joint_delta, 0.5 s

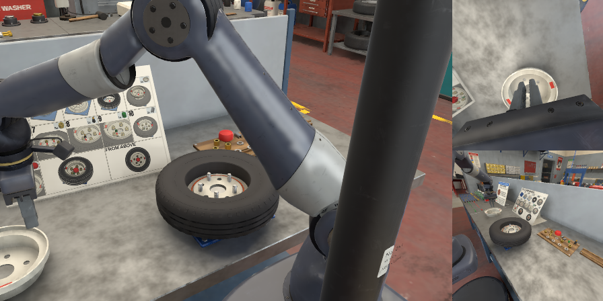R joints -45 47 64 0 69 142, 451 389 121, 0 -1 -100, -99 12 0, 10. Torso joints 530. Base. Camera -207 404 573, 73 -49 -48, -55 -83 2

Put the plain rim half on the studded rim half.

R475625328504544480496
